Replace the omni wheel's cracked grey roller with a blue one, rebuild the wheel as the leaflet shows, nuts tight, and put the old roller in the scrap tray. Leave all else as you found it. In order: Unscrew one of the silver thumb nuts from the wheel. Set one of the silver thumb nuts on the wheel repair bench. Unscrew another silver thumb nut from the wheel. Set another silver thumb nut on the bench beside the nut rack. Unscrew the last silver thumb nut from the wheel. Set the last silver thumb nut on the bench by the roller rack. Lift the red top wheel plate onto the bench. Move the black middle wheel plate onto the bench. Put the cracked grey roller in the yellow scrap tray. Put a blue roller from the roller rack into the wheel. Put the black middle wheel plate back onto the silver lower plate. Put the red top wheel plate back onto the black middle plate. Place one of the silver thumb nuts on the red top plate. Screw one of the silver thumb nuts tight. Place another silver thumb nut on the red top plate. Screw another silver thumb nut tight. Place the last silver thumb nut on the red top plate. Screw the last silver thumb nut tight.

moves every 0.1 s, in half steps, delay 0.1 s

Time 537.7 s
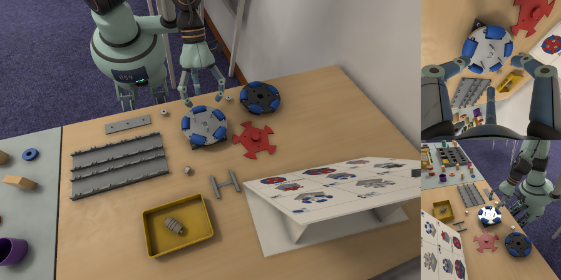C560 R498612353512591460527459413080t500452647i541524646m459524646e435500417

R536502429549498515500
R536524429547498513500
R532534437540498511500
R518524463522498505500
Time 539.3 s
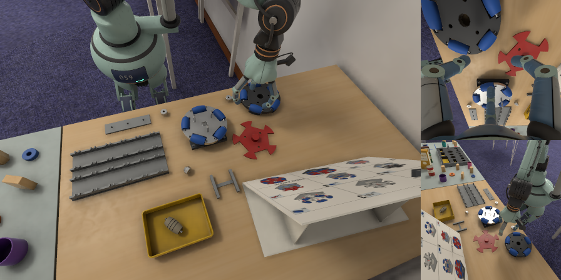C560 R542621365497600494475494403080t500452647i541524646m459524646e472526404

R536560528497530497500
R515542511
R503514503500504498500
hold
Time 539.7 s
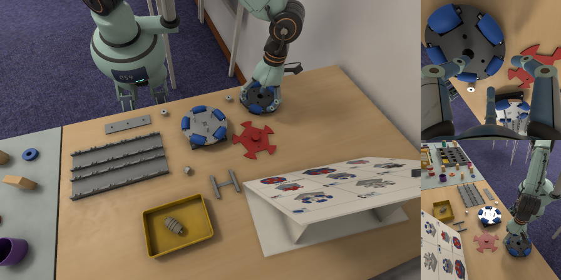C560 R547629368497600494463493408080t500452647i541524646m459524646e476531405

R498500500
R498502499500500500500
R500514498
R500528500
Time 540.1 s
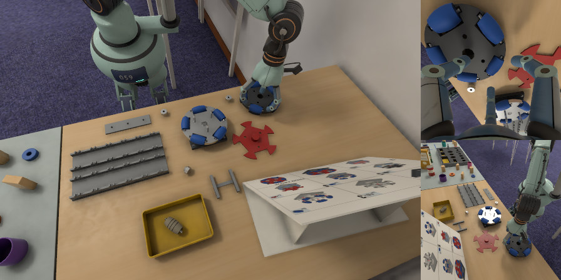C560 R546630368498600493462493408080t500452647i541524646m459524646e476531405

R500534500
R500532500
R500526500
R500520500t500505500i496497500m504497500
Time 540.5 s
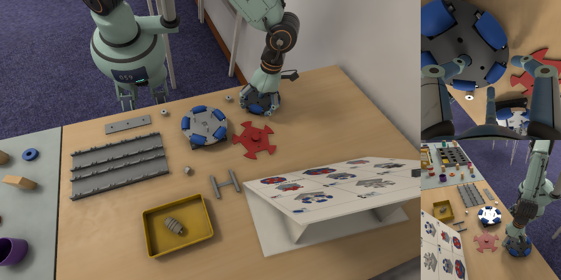C560 R546636368497600493462493408080t500452647i541524646m459524646e478533404

R500510500
Rt500505500i496497500m504498500
R500500500t500501500i499500500m501500500
Rt500508499i491495499m509495499
Rt500515497i482490496m518490496
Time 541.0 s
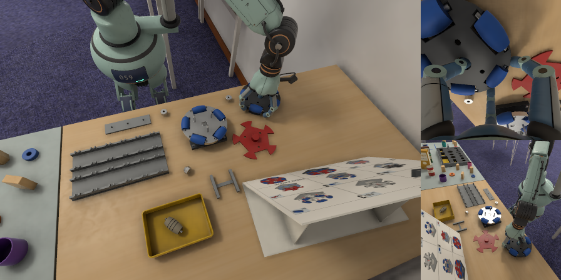C560 R546638368498600493462493408073t500455647i538522647m462522646e478535404

Rt500520495i478487493m522487493
Ri481486493m520487493
Ri485486494m515486494
Rt500517496i489486496m510486496
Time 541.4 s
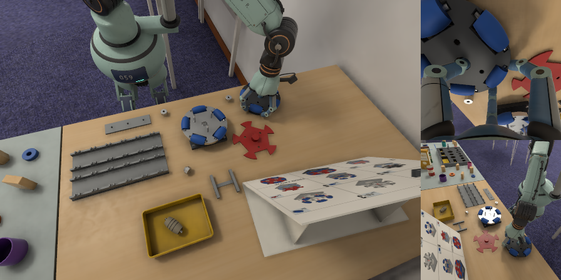C560 R546639368498600494463493408064t500456646i531522646m469522645e478535404

Rt500515497i491487497m508486497
Rt500514497i492487497m506487497
R500496500506500499500t500515497m507487497
R500492500513500495500t500518496i490486495m509486496
R500484498t500521495i488486495m511485495
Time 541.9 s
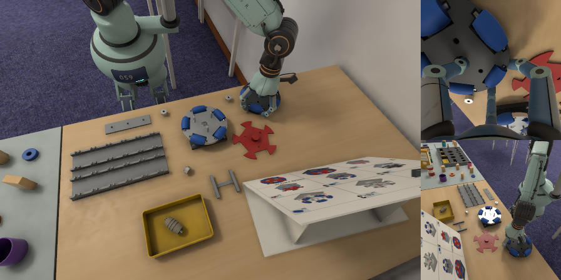C560 R546638368498600497463496407065t500454646i532520646m468520646e478535403

R500470498t500520495i489485495
R500454500502498500500m511485495
R498436499502494500500
R484428485502486500500i490485496m510485496
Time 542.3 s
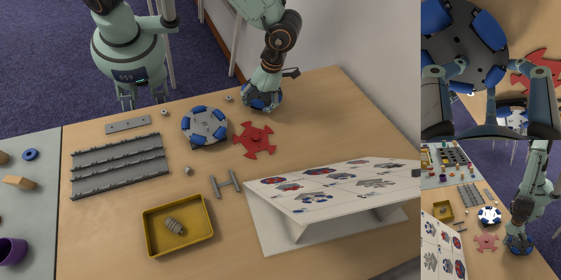C560 R546631368500600500464499407064t500453646i531519645m468519645e476533403

R466430471502476500500
R448440455502470500500
R435454446502466500500i492485496m509486496
R427468440502466500500
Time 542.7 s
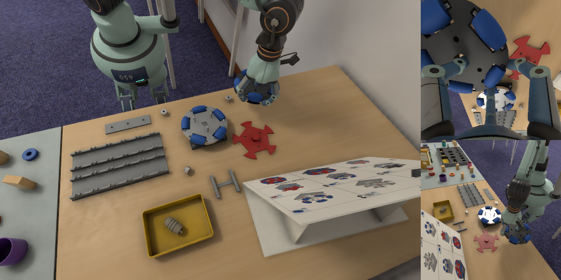C560 R538618361500600500481500402064t500453646i531518645m468518645e469525403

R425476438502466500500
R425484438500468500500
R424490436500468500500i493485496m508486496
R423496437502468501500
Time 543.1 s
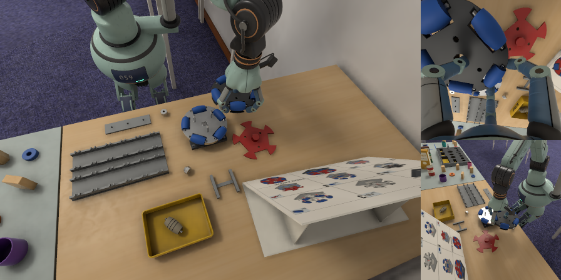C560 R520613346501600499510499400064t500453646i532518645m468518645e457519398

R425500438502470501500
R433510445500474500500i493485496m507485496
R445516454500478500500
R469512475500488502500
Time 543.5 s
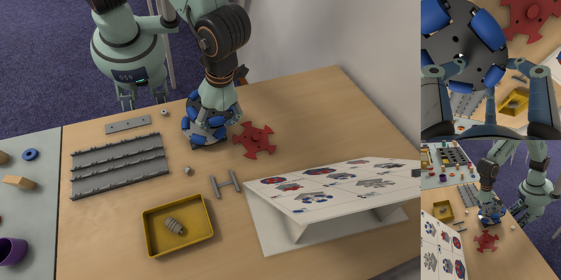C560 R506615335501600500528499404065t500452646i532517645m468517645e452519394

R490502492
hold
hold
hold
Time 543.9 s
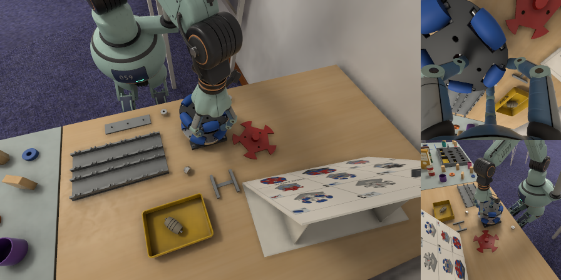C560 R504616333500600499531499405065t500452646i532517645m468517645e451520392

R501506498505498503500
R503514495510498506500
R503516495
R501512498
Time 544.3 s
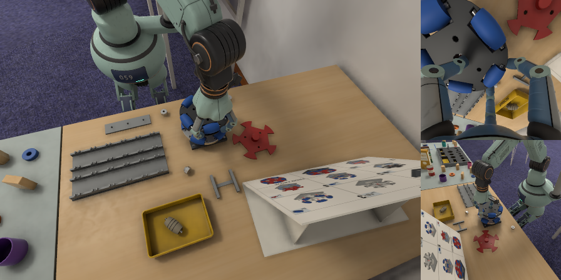C560 R504618332498600503532504405065t500452646i532517645m468517645e452522391

R499508502
R499508502
R500504500
hold
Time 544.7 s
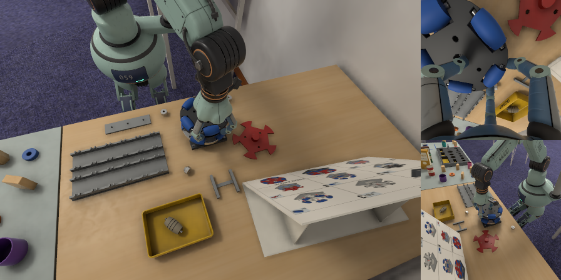C560 R504621332498600503532504405065t500452646i532517645m468517645e453524390

hold
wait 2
R500506500
R500512500
R500516500
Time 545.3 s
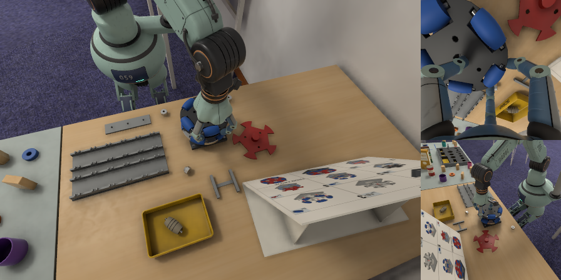C560 R504621332498600503532504405065t500452646i532517645m468517645e453524389

R498516500
R498518500
R500516500
R500512500
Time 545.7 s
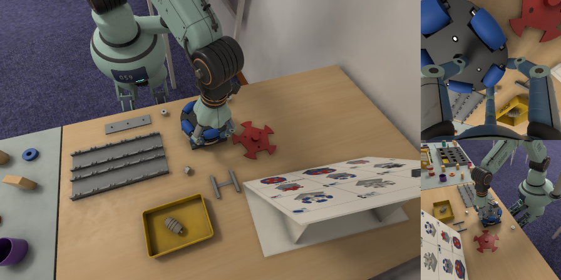C560 R504625332498600503532504405065t500452646i532517645m468517645e454525388

R500510500
hold
hold
hold
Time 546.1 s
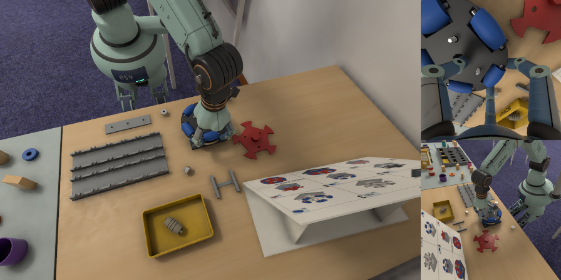C560 R504628332498600503532504405065t500452646i532517645m468517645e455526388

R500500502t500517497i495490498m505490498
Rt500506499i498496499m502496499
Rt500499500i501500500m499500500
Rt500497500i503501500m497501500
Rt500496500i505502500m496502500
Rt500494500i513507501m488507501
Rt500496500i512507501m488508501
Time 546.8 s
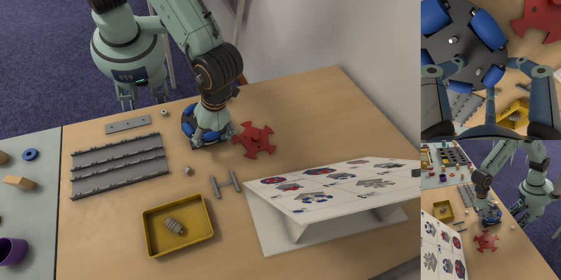C560 R504628332498600503532504405073t500447646i535519646m465519645e455526388

Rt500501500i507505501m493505501
R500496498t500504500
R500476498t500504500
R506454500t500506500i495498500m505497500
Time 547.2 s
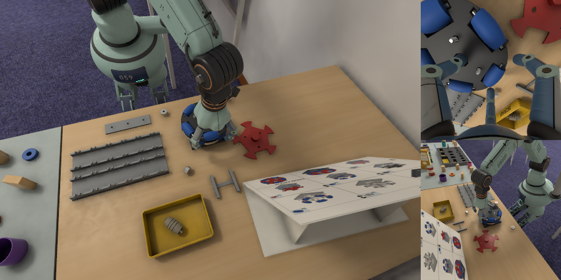C560 R504627332497600504532504405088t500447646i545525647m455525646e455526388

R534444506498500499500t500512500i489494500m511494500
R568452508t500512500
R600474512498500499500t500512500i490494500m511494500
R614502513498500499500t500512500i489494500m511494500
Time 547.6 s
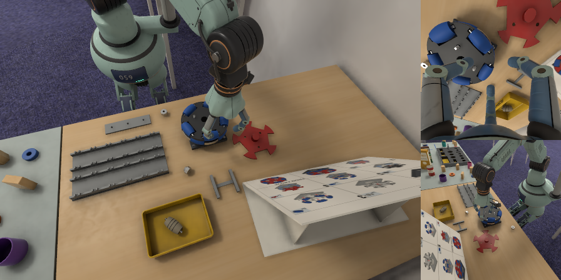C560 R514616333498600502532503405065t500459646i535520647m465520647e456525390

R614528513498500499500t500512500i489494500m511494500
R606550513497500497500t500505500i496498500m504498500
R577568510t500505499i493496498m507496498
R545572505t500504500i496498500m504498500
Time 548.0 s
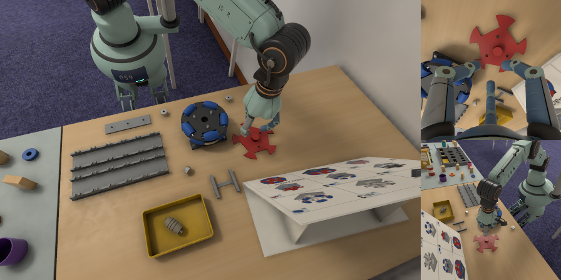C560 R538623336499600501532501405043t500471646i526515647m475515647e471540389

R519548501t500506499i492496498m507496498
Rt500502501i499499501m501500501
Rt500505499i493496498m506496498
Rt500499501i502501501m498501501
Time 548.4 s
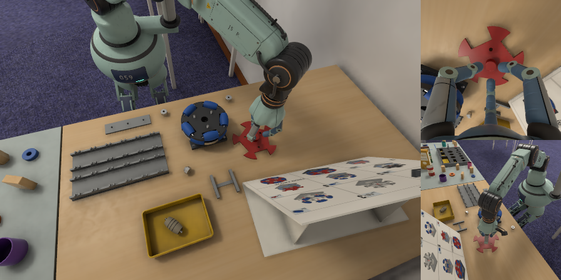C560 R542631337500600500532500405031t500476646i520512646m480512646e476548389

R500504500m498501501
R500522498
R500538498t500499500
R500534498
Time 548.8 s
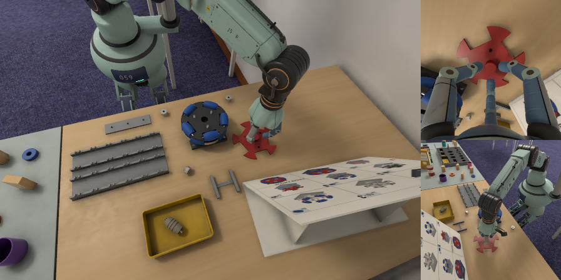C560 R542635336500600501532500405034t500475647i521512647m479512647e476549389

R500516500t500506500i496497500m504498500
R498506500t500505500
Rt500505500i496497500m505498500
Rt500505500i495498500m505497500
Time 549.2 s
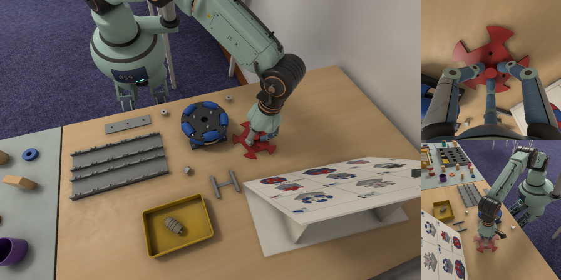C560 R542638336500600500532500405025t500480647i518510647m482511647e476551388

Rt500505500i495498500m504497500
Rt500500499i495498500m505497500
Rt500507497i492495496m508496496
Rt500519490i478487485m522487485
Rt500529483i467481473m533481473
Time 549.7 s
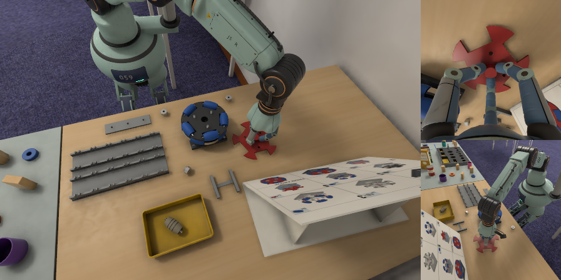C560 R542638336500600500532500405019t500482647i515509647m485509647e476551388

Rt500531480i464480469m535480469
hold
hold
R500492500t500528482i465479470
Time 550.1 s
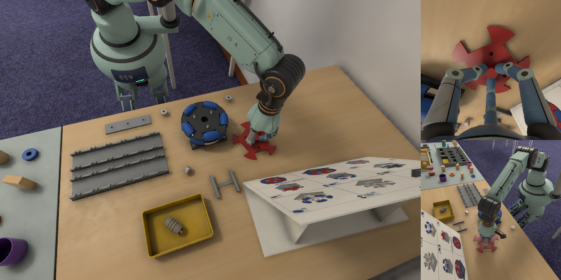C560 R542638336500600500532500405017t500484646i514509646m486508646e476551388

R500480500
R500456500
R500436500
R494418501
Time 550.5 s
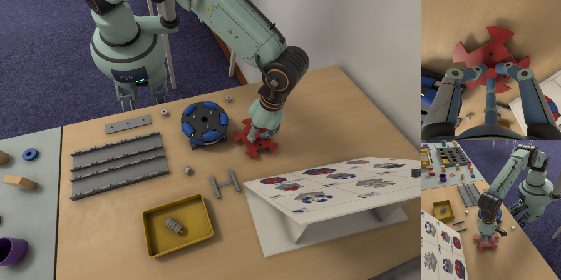C560 R542632336500600500532500405017t500484646i515508646m486508646e476549388

R483412504
R453420510
R424436517
R402458520
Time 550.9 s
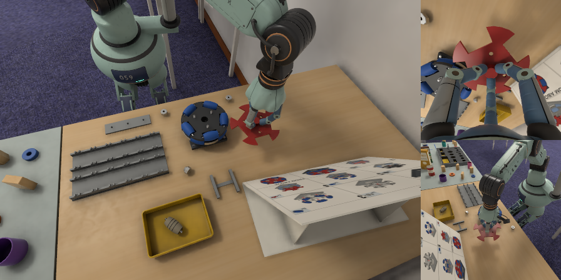C560 R535615338500600500532500405017t500484646i515508646m486508646e471538391

R392476523
R392494523
R395508524
R410526520500502502500
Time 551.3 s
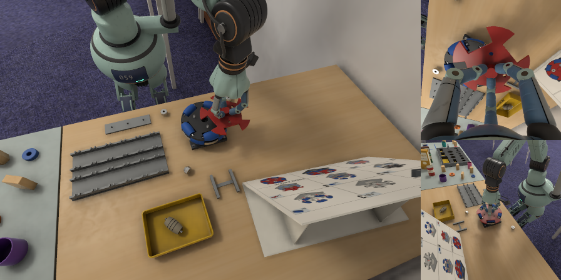C560 R512611342501600500532500405017t500484646i515508646m486508646e454518397

R432536515
R465526507
R488508501
hold
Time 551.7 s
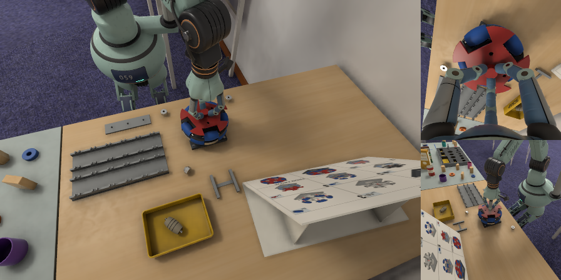C560 R500617345500600500531500405017t500484646i515508646m486508646e447513399

hold
R500506502
R500512502502500500500
R500512500
R500510498
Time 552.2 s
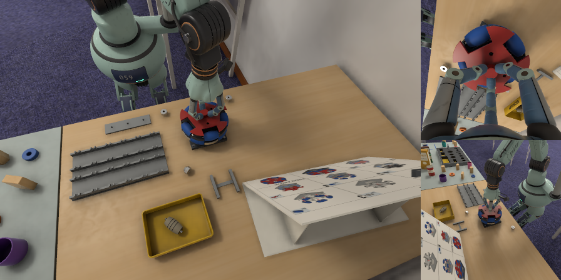C560 R500618345500600501531501405017t500484646i515508646m486508646e447513399

R500510500
R500512500
R500512500i464480469
R500510500
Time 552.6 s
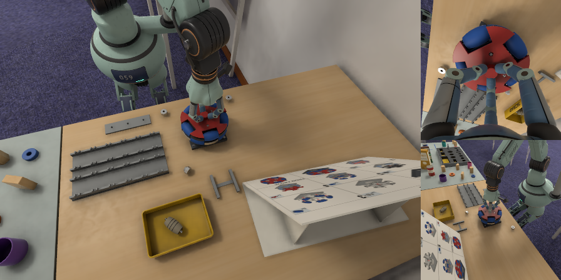C560 R500621345500600501531501405017t500484646i515508646m486508646e448514398

R500506500
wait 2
Rt500515492i480488487m520489487
Rt500499500i499500500m501500500
Rt500498500i502501500m498501500
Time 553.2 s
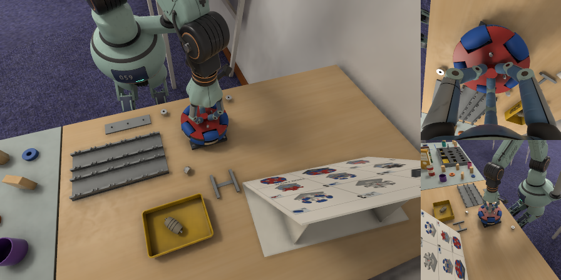C560 R500622345500600501531501405018t500484646i515509646m486509646e448515397

Rt500496500i503502500m497502500
Rt500496500i503502500m497502500
R500502500t500497500
Rt500499500i502501500
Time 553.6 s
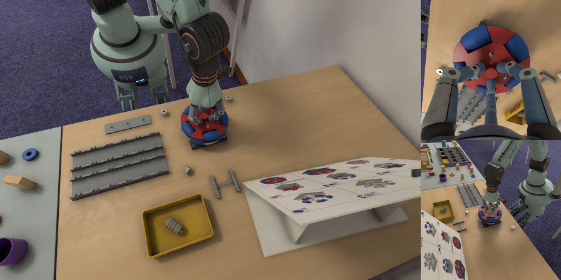C560 R500622345500600501531501405027t500478646i518511646m482511646e448515397

hold
R500492500
R500478500m499500500
R494466485500480498500m499500500
R485458454500444498500t500499500
